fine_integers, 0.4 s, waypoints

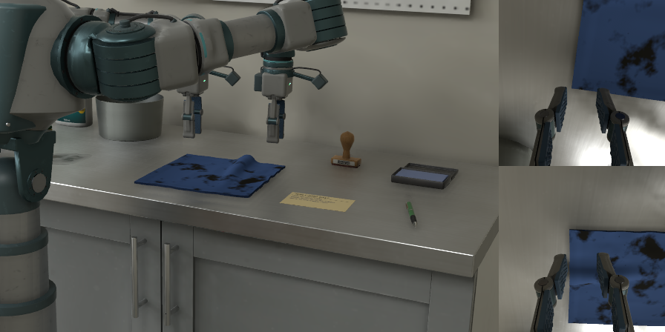R 579 -205 79, -1 0 -100, -97 -24 1, 35. L 556 -9 68, 0 0 -100, -97 -24 0, 34. Camera -963 -991 479, 85 46 -26, 49 -87 2
57906,-20491,7876,24741,-19296,-152,3460,55598,-916,6811,-24764,19329,4,3438

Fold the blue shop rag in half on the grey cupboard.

58168,-20386,5963,23839,-20502,-81,3460,55546,-1041,5545,-23899,20391,-165,3497
